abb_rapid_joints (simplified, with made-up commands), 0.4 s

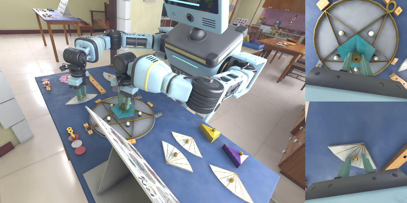R joints 121 31 -92 68 -90 87 -98, 639 -239 20, 0 0 -100, -71 -71 0, 34. L joints 124 8 -89 82 -88 92 -82, 522 -18 64, 0 0 -100, 41 -91 0, 25. Torso joints 337. Base. Camera 811 449 495, -58 -57 -58, -76 63 14
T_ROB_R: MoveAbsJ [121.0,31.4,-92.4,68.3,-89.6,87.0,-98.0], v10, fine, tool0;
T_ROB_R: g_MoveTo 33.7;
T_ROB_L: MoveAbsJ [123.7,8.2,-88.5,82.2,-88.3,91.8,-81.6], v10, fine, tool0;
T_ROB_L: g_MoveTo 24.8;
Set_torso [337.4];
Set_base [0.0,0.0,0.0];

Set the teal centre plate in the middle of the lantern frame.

T_ROB_R: MoveAbsJ [121.0,31.3,-92.4,68.1,-89.6,87.0,-98.1], v10, fine, tool0;
T_ROB_L: MoveAbsJ [121.5,8.0,-90.2,82.2,-90.5,89.8,-81.6], v80, fine, tool0;
T_ROB_L: g_MoveTo 0.0;
Set_base [-0.1,-0.1,0.0];
